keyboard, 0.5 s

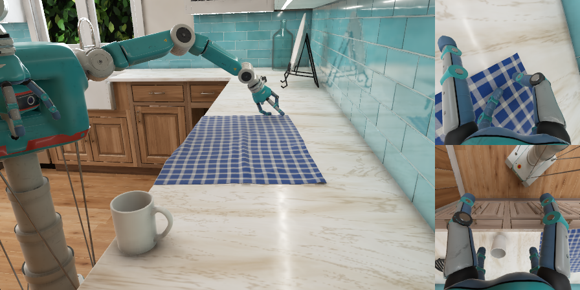R -402 168 601, 0 100 0, 81 0 58, 126, tips 0 -73 123, 72 0 123, 0 72 123, -72 0 123. L 229 362 1351, 57 79 22, 76 -61 24, 27, tips 0 20 124, 93 0 111, 0 -20 123, -95 0 110. Camera 401, -1 36 93, 100 3 0

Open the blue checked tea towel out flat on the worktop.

L> f12
